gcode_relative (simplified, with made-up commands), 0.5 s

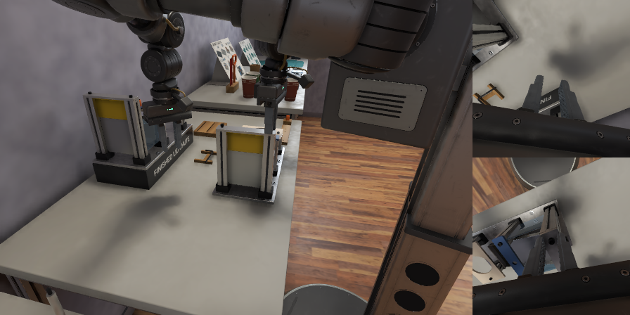R 293 38 1028, 0 0 -100, -17 99 0, 20. L 509 190 982, 0 0 -100, 46 89 0, 26. Base. Camera 14 666 1301, 46 -75 -47, -85 -53 1

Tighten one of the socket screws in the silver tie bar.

T1 G91 G1 X0.0 Y0.6 Z-0.1 A0.0 B0.0 C13.6 S0.0
